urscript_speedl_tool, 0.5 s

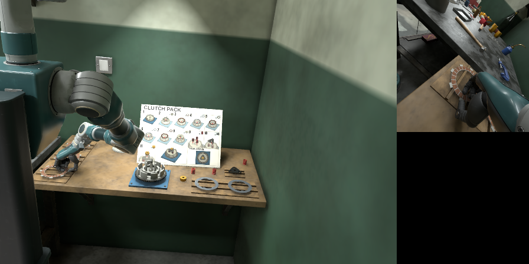R -532 753 1227, 1 100 1, -99 1 -14, 7, tips 17 30 107, 18 61 109, 6 43 74, -10 40 66, -21 39 59. Base. Camera 757, 3 38 92, 100 -9 0

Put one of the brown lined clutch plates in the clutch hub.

speedl(in_tool([0.000, 0.000, 0.000, 0.00, 0.00, 0.00]), a=5)
rq_move(247)
set_thumb([0.001, 0.002, -0.003])
set_index([0.001, -0.001, -0.004])
set_middle([0.000, 0.000, -0.012])
set_ring([0.000, 0.000, -0.011])
set_little([-0.001, 0.002, -0.008])
set_base([0.000, 0.000, 0.000])
